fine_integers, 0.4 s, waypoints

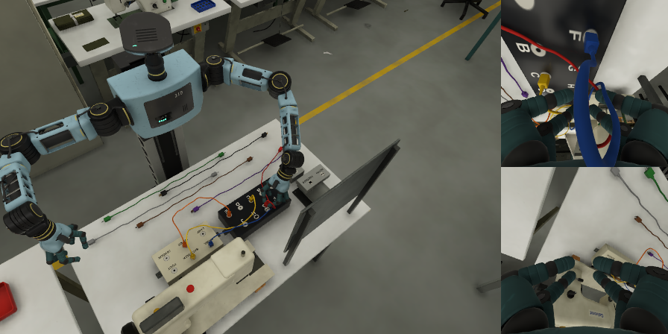R 390 -521 297, 21 15 -97, -57 82 0, 20, tips 19 -19 109, 19 18 108, -19 21 131, -19 -21 131. L 568 161 139, 11 -49 -86, 99 16 3, 24, tips 19 20 109, 19 -20 109, -19 -14 129, -19 13 129. Base. Camera 959 -329 1306, -41 38 -83, 61 79 6
38976,-52136,29678,-8646,27558,1149,2005,1857,-1871,10877,1857,1754,10769,-1857,2094,13111,-1857,-2132,13106,56791,16104,13902,17440,20414,-4424,2371,1856,1981,10913,1857,-2010,10931,-1857,-1375,12917,-1857,1297,12926,0,0,0

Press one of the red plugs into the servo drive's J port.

38952,-52152,29681,-8707,27532,1199,2147,1857,-1881,10883,1857,1750,10854,-1857,2088,13116,-1857,-2136,13098,56528,12508,10902,17421,20418,-4384,2438,1857,1940,10882,1857,-1971,10932,-1857,172,12245,-1857,-244,12254,-6,8,0
